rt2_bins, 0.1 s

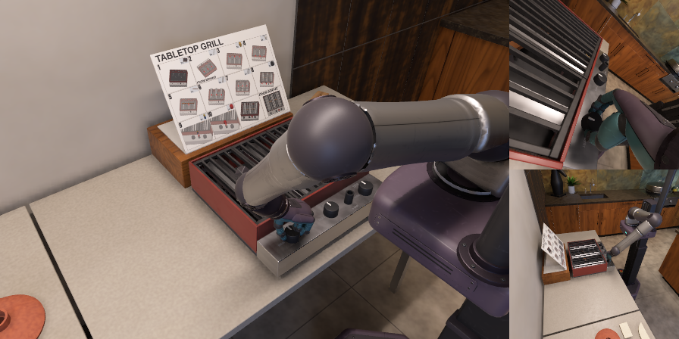R 329 162 94, -1 -1 -100, -14 -99 1, 30, tips 14 24 124, 24 68 125, 6 70 125, -10 43 56, -22 42 51. Base. Camera -126 641 833, 61 -48 -64, -62 -79 1

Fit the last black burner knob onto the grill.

0 128 128 127 128 128 128 212 126 116 131 129 133 130 128 134 130 128 128 128 128 128 128 128 128 128
